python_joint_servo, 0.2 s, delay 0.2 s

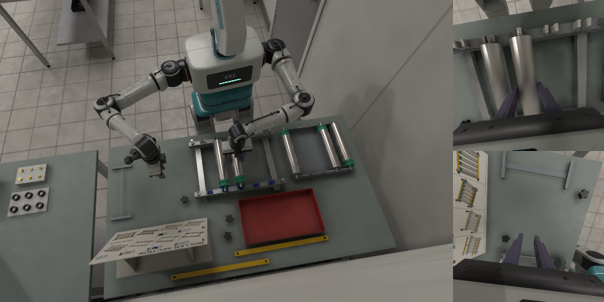R joints 90 72 -76 104 -87 103 -51, 420 -390 1018, -1 0 -100, -99 11 1, 30. L joints 91 6 -93 89 91 -87 -103, 414 -44 933, 0 0 -100, 11 99 0, 49. Torso joints 380. Base. Camera 914 -221 2127, -42 11 -90, 27 96 -1
right.servo_j([1.566, 1.256, -1.335, 1.818, -1.511, 1.802, -0.894])
right.gripper.move(0.030)
left.servo_j([1.585, 0.098, -1.626, 1.559, 1.585, -1.516, -1.796])
left.gripper.move(0.049)
torso.move(0.380)
base.move(0.000, 0.000, 0.000)

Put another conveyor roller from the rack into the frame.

right.servo_j([1.565, 1.258, -1.336, 1.821, -1.512, 1.799, -0.893])
left.servo_j([1.582, 0.098, -1.654, 1.560, 1.583, -1.487, -1.795])
left.gripper.move(0.039)
torso.move(0.381)
